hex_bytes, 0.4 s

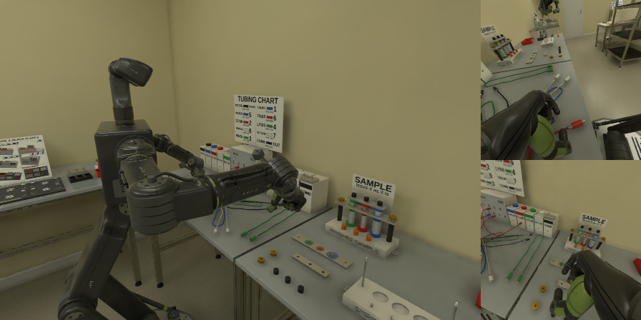R 114 375 734, -28 90 35, 78 0 62, 17, tips 17 25 106, 17 69 108, 7 44 74, -10 41 66, -21 39 60. L -202 554 1113, -26 90 -35, -81 0 59, 17, tips 17 -24 106, 17 -69 108, 6 -43 74, -10 -40 66, -22 -40 59. Base. Camera 1445, 0 28 96, 100 1 0

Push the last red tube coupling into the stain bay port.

800800800800800800D298008008008008008008008008008008008008008008008338058C1800800800D20800800800800800800800800800800800800800800800800800800
